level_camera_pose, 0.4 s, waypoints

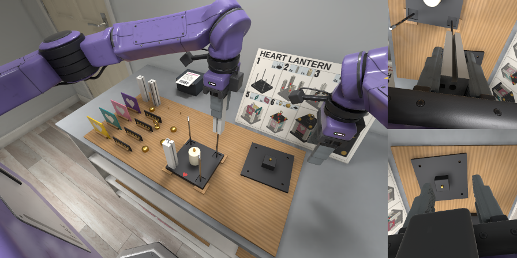R 284 389 284, 0 100 0, -38 0 -92, 55. L 55 334 388, 1 100 0, 54 -1 84, 30. Base. Camera 580, -4 73 69, 100 5 0
R571597321500600500462500408055 L514583347501600500554499584030 B500500500

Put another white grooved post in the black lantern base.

L514603347501600500554499584000
